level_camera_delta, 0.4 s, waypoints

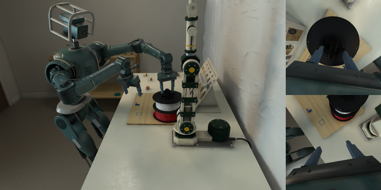R -88 522 1113, 15 94 29, 89 0 -46, 80. L 120 590 1268, 1 100 0, -95 1 -31, 62. Base. Camera 786, -3 44 90, 100 6 0

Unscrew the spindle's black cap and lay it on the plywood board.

L500500500500500500446
